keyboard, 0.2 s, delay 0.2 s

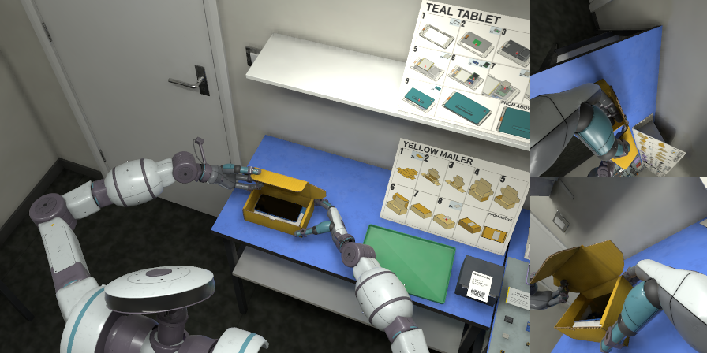R 40 1645 1084, -88 34 34, 36 0 93, 119, tips 22 -9 153, 30 138 149, 6 133 154. L -118 1518 1176, 99 -9 -12, -11 -97 -21, 42, tips 22 -23 154, 29 -84 154, 6 -87 154. Base. Camera 2487, -5 79 61, 100 6 0

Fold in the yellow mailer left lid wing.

R> x10 L> x11 thumb 0 3 0 index 0 -3 0 middle 0 -1 0
